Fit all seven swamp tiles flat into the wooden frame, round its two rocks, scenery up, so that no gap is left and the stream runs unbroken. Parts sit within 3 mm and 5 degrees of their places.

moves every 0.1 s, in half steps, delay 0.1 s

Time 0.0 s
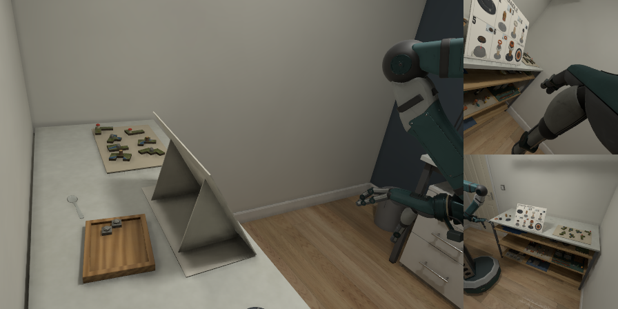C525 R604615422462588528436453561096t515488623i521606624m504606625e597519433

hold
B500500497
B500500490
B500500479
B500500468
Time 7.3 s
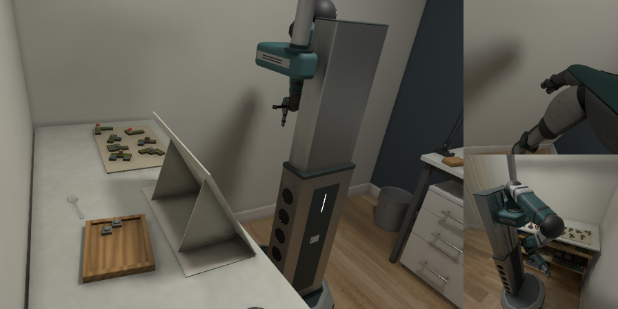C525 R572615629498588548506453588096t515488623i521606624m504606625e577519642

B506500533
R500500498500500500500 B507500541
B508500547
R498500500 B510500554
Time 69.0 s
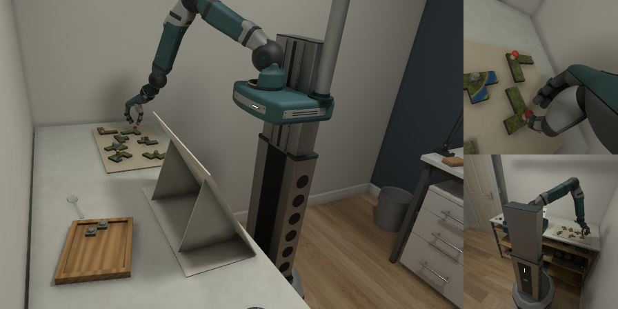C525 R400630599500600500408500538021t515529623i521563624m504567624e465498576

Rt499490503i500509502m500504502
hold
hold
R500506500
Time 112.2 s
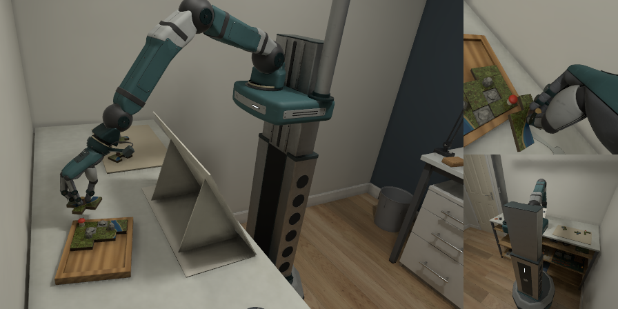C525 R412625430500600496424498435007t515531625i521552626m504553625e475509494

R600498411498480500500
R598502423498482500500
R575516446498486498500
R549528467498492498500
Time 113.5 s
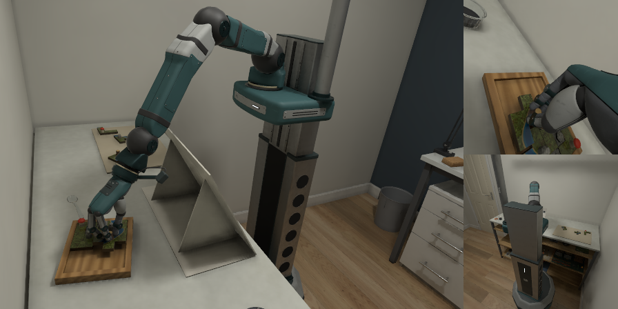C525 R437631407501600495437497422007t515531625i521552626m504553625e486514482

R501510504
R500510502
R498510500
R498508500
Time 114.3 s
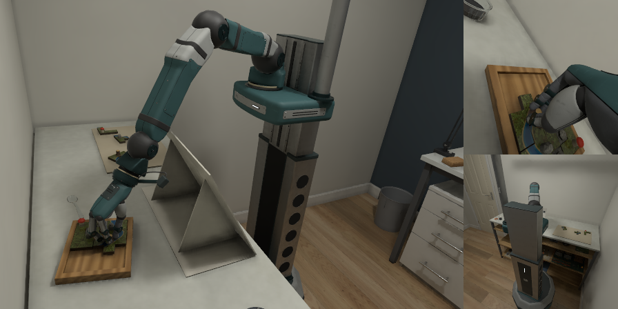C525 R437635408499600497440497420006t516531625i521551626m504554625e486516481

R498502502
R498504500t500504499i500495498m500499499
R498506500
R500506500
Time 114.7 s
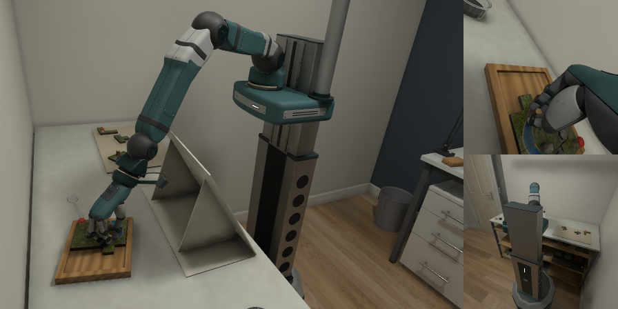C525 R436635408498600497440496420006t515531624i521551626m504553625e485517481

hold
Rt500506498i499495498
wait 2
R500502500500500500500t501503499i500498499
R498504500t500500501i501500500
Rt500498500i500502500m500502500
R500502502t500496500i500505500m500505500
R500496502t500490500i501517500m500514501
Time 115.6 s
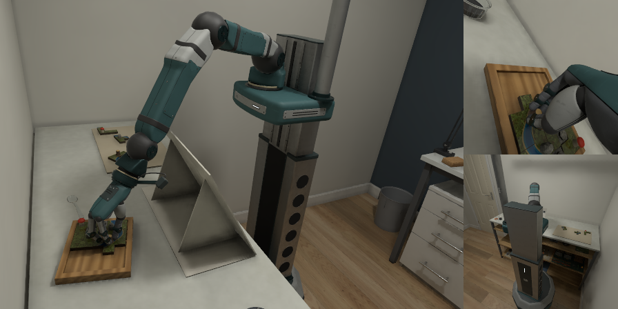C525 R436635408499600497440497420007t515530624i522551625m504554624e485517481

R499486504t500488500i500520500
R489468516500504500500t500492500i499513500
R474458533500508500500t500502500
R452462558500512500500i499499500m500501500
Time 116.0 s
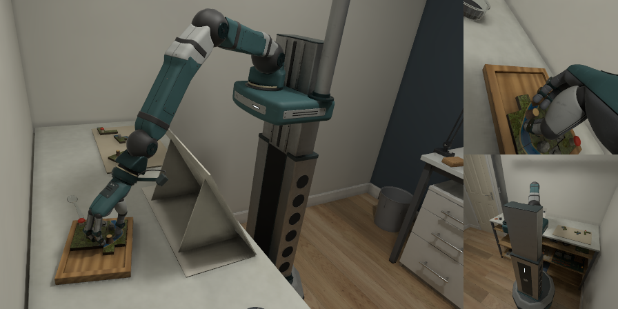C525 R436633410499600497439497421033t515520624i522569625m504567625e485514482

R435474581502518500500t500505500i500499500
R426482597502520498500
R427488603502522498500
R426492609502522500500
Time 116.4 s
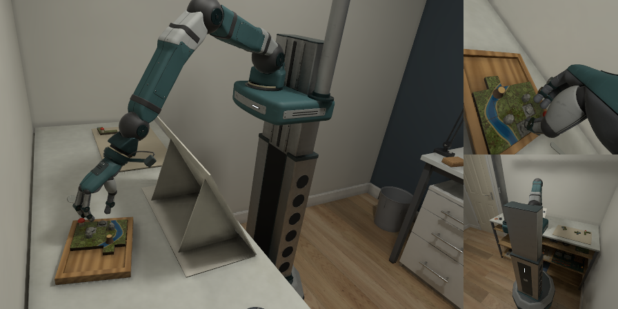C525 R424626424499600497431497428029t515524624i521568625m504568625e480507490

R425494615500522500500
R431496622500524500500
R438496627502524500500
R442496630502524500500
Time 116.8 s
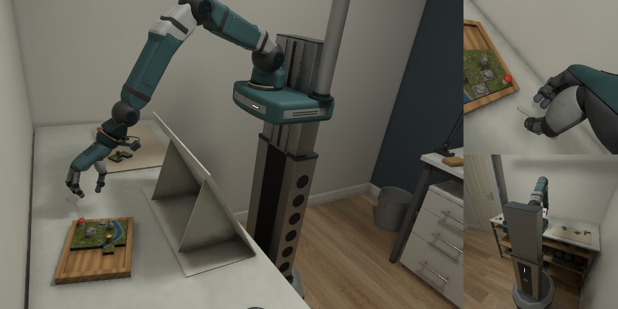C525 R412625444499600497421497438028t515525624i521568625m504568625e473502500

R445496632502524500500
R447496634502524500500
R451496633502524500500
R463498633502524500500
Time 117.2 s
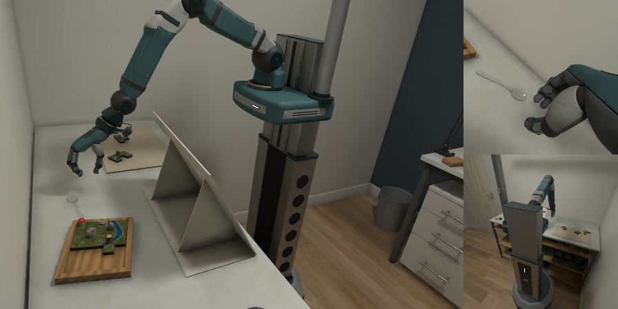C525 R399624473499600498411498455028t515525624i521568625m504568625e467499513

R470500634500524500500
R476504637500526500500
R476506638502526500500
R481508640502526498500
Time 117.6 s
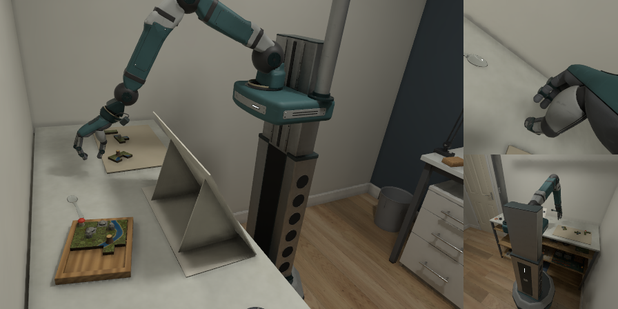C525 R393624496499600499405498469028t515525624i521568625m504568625e463497525

R484508637502526500500
R488508636502526500500
R491506638502526500500
R493506642502526500500
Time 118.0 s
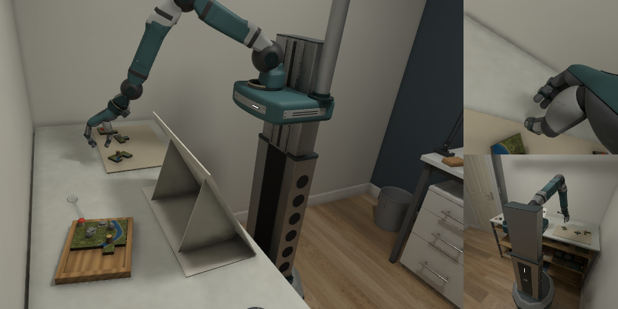C525 R390626526499600499401499489028t515525624i521568625m504568625e460496539

R496508645502526500500
R500510642502526500500
R504512633500526500500
R508516612500522500500
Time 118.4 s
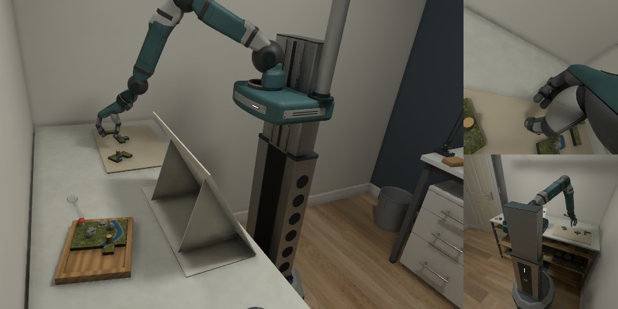C525 R389627554499600500400499507028t515525624i521568625m504568625e460497553

R508518588502516500500
R506518556502510500500
R505514528
R504508509
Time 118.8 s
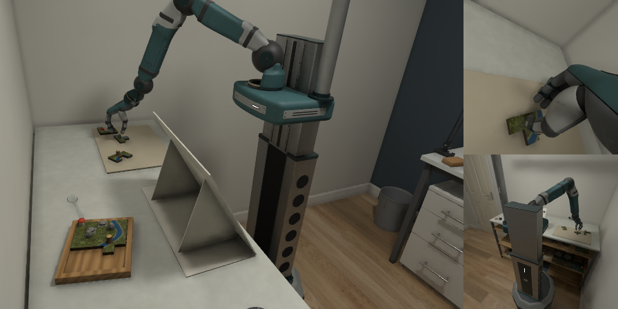C525 R390631572500600500402500520028t515525624i521568625m504568625e459500562

hold
hold
hold
R500504502
R502510502
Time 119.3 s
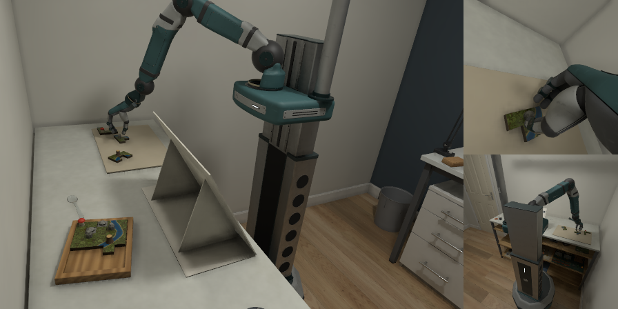C525 R390632573500600500402500520028t515525624i521568625m504568625e459501563

R502518502
R502522500
R500518502
R500512502
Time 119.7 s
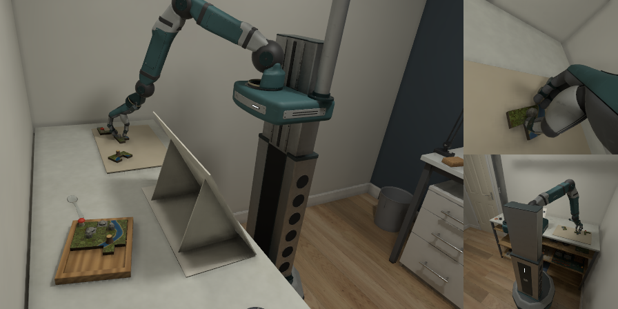C525 R391635574500600500402500520028t515525624i521568625m504568625e458503564

R500506502
hold
R500500500
hold
Rt500504500i500495500m500495500
R500500498
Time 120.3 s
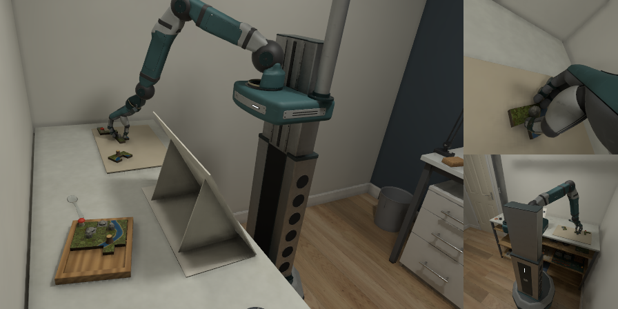C525 R391637574500600500402500520028t515525624i521568625m504568625e457505564

Rt500504500m500495500
Rt500504500i500495500m500494500
Rt500504500i500495500m500495500
Rt500504500i500495500m500494500
